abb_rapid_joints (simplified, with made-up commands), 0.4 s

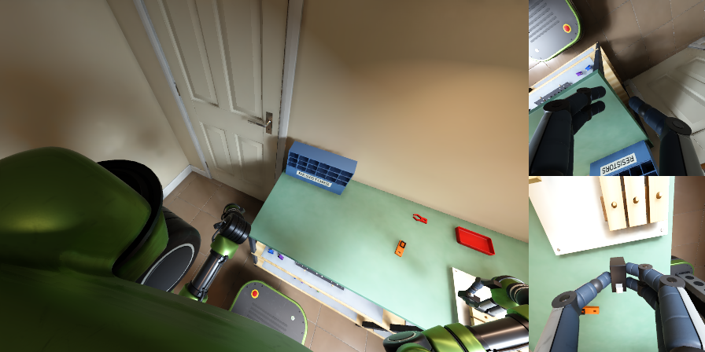R joints 48 17 95 25 -82 140, 469 -581 918, -2 0 -100, -100 9 2, 15, tips 0 -15 145, 12 18 146, -12 17 147. L joints -4 -35 140 -40 -71 -115, 332 279 921, 25 6 -97, 55 81 19, 32, tips 0 26 145, 12 -24 146, -12 -24 146. Torso joints 657. Base. Camera 98 33 1655, 54 28 -79, 46 -89 0
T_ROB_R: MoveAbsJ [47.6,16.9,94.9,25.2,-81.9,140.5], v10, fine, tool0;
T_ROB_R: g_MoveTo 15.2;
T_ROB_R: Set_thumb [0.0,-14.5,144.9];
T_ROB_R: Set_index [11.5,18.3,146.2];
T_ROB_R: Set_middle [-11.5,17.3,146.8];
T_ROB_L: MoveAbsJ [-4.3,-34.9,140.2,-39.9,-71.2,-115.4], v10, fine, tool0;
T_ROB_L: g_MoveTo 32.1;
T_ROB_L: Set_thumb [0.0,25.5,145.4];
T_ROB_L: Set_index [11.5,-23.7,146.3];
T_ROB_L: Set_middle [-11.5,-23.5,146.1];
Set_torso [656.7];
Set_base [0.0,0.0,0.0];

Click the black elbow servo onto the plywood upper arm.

T_ROB_R: MoveAbsJ [50.5,35.0,71.7,28.8,-79.8,131.9], v300, fine, tool0;
T_ROB_R: g_MoveTo 0.8;
T_ROB_R: Set_thumb [0.0,-5.8,141.6];
T_ROB_R: Set_index [11.5,11.5,144.0];
T_ROB_R: Set_middle [-11.5,9.2,144.1];
T_ROB_L: MoveAbsJ [-4.3,-34.9,140.2,-40.0,-71.2,-115.4], v10, fine, tool0;
T_ROB_L: Set_thumb [0.0,26.0,145.3];
T_ROB_L: Set_index [11.5,-23.8,146.3];
T_ROB_L: Set_middle [-11.5,-23.0,146.0];
Set_base [0.0,0.1,0.0];
